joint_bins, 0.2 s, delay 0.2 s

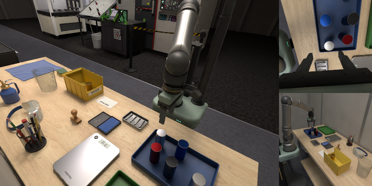R joints -2 1 18 116 0 63 110, 397 133 180, 0 0 -100, 100 2 0, 71. Torso joints 505. Camera 834 303 578, -68 -49 -55, -61 79 5

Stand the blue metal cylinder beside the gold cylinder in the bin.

116 142 134 124 121 120 149 166 128
